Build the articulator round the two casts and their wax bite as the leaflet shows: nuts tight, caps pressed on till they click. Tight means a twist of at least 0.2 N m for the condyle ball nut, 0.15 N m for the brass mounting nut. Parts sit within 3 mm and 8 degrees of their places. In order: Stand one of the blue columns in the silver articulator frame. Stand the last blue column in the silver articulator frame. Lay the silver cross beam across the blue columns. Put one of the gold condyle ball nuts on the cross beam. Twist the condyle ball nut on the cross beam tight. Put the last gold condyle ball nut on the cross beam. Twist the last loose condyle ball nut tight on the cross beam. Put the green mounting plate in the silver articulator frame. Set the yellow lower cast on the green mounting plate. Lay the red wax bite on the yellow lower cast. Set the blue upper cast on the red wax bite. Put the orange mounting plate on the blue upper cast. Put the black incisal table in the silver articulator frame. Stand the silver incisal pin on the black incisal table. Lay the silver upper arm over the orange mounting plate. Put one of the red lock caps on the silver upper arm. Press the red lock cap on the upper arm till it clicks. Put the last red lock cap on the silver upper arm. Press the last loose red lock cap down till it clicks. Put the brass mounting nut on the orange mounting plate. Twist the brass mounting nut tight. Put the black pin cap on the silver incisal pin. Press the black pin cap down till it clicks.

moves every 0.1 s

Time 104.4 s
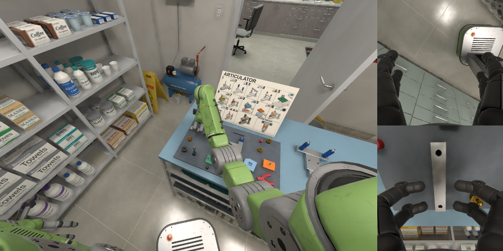C551 R516665378500600500460500409040t518472631i518528630m482528630r482472630e532621305 L376655251500600500599500517126t518574647i518426647m482426647r482574647e446621233 E490550

R502524499
R502518499
R501510499
R500504499
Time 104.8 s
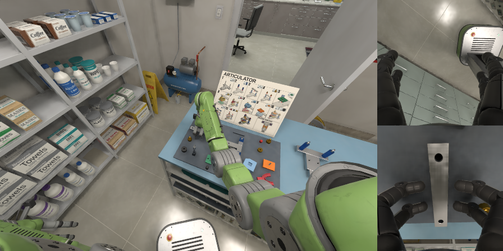C551 R516674378500600500460500409040t518472631i518528630m482528630r482472630e533624304 L376655251500600500599500517126t518574647i518426647m482426647r482574647e446621233 E490550

hold
hold
Rt500506500i500495500m500495500r500505500
hold
hold
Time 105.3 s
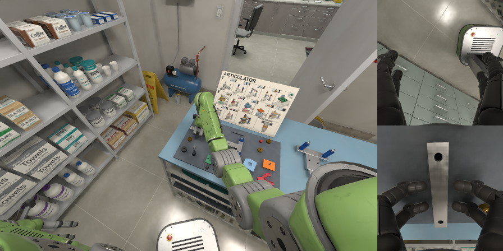C551 R516674378500600500460500409033t518476631i518525630m482525630r482475630e533625304 L376655251500600500599500517126t518574647i518426647m482426647r482574647e446621233 E490550

Ri500495500m500495500r500505500
Rt500501500i500495500m500495500r500505500
Rt500502500
Rt500503500i500495500m500495500r500505500
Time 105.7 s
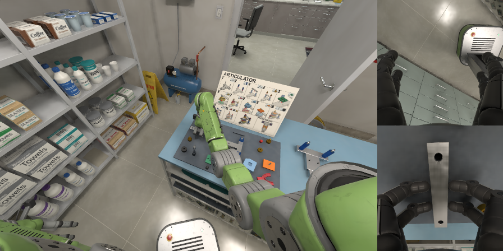C551 R516674378500600500460500409025t518478631i518519630m482519630r482480630e533625304 L376655251500600500599500517126t518574647i518426647m482426647r482574647e446621233 E490550

Rt500503500i500496500m500495500r500505500
Rt500504500i500495500m500500501r500499500
Rt500500499i500498499m500498499r500502499
Rt500503497i500493496m500493496r500507496
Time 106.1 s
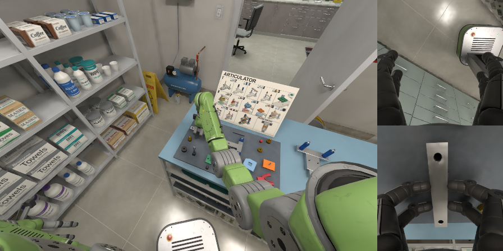C551 R516674378500600500460500409021t518480631i518517631m482518631r482481631e533625304 L376655251500600500599500517126t518574647i518426647m482426647r482574647e446621233 E490550

Rt500506496i500489494m500488494r500513494
Rt500508496i500488494m500488494r500513494
Rt500507497i500490495
Ri500490495
hold
R501497499
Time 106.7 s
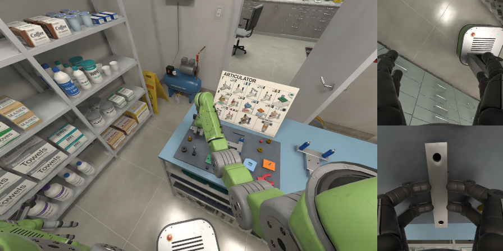C551 R516674378500600500460500409019t518481630i518516630m482517630r482482630e533625304 L376655251500600500599500517126t518574647i518426647m482426647r482574647e446621233 E490550

R501493499
R501487499
R500480499
R500477499
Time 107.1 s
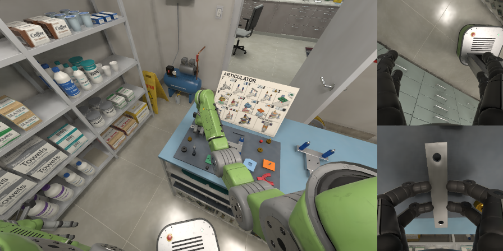C551 R516669378500600500460500409019t518481630i518516630m482517630r482482630e532623304 L376655251500600500599500517126t518574647i518426647m482426647r482574647e446621233 E490550

R500478499
R501485499
R501493499
hold
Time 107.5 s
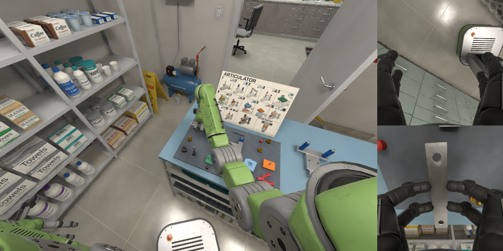C551 R516663378500600500460500409019t518481630i518516630m482517630r482482630e532620305 L376655251500600500599500517126t518574647i518426647m482426647r482574647e446621233 E490550

hold
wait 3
R502499499
hold
hold
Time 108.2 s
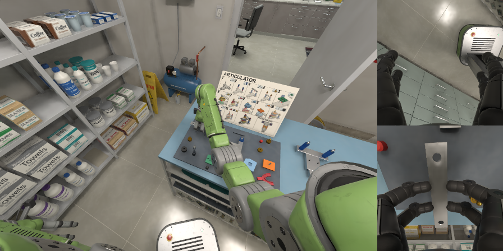C551 R517663378500600500460500409019t518481630i518516630m482517630r482482630e532620305 L376655251500600500599500517126t518574647i518426647m482426647r482574647e446621233 E490550

hold
R507493497
R516487495
R531486491
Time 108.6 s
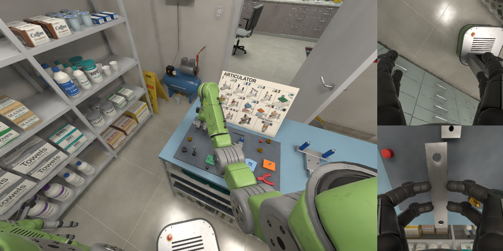C551 R522659377500600500460500408019t518481630i518516630m482517630r482482630e534619304 L376655251500600500599500517126t518574647i518426647m482426647r482574647e446621233 E490550

R544490488
R551494486
R554495486500501500500
R554496487
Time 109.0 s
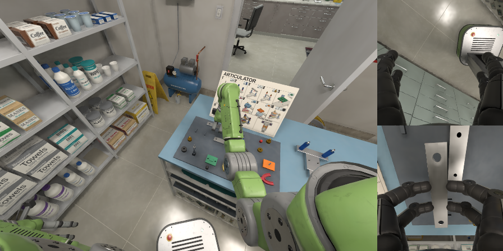C551 R543657372499600501459501409019t518481630i518516630m482517630r482482630e543620299 L376655251500600500598500517126t518574647i518426647m482426647r482574647e446621233 E490550

R553496487
R552496486499501499500
R553496486
R553496486
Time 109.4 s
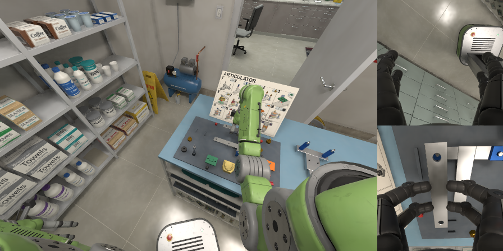C551 R566655366500600500458500409019t518481630i518516630m482517630r482482630e552619295 L376655251500600500599500517126t518574647i518426647m482426647r482574647e446621233 E490550

R553496486
R553495486
R552495487
R551495487500501499500
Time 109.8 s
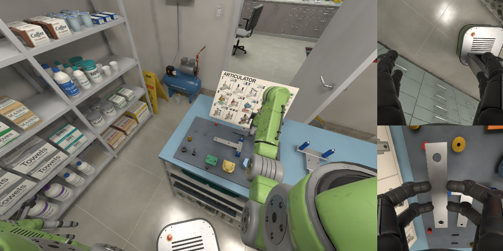C551 R589654361500600500458500409019t518481630i518516630m482517630r482482630e560616293 L376655251500600500599500517126t518574647i518426647m482426647r482574647e445621233 E490550

R552496486
R552496486
R552495486
R552495486500501499500
